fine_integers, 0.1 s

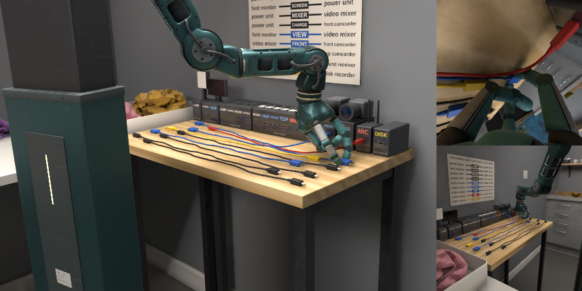R 353 -377 10, -11 -56 -82, -17 -80 57, 28, tips 0 30 106, 16 9 153, -17 10 153. Base. Camera -724 -786 355, 79 55 -26, 56 -83 -5
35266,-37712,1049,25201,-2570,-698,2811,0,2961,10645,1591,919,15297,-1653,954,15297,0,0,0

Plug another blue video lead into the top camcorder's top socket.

35267,-37716,1037,25232,-2565,-703,1362,0,2965,10639,683,414,14721,-365,161,14616,6,0,4
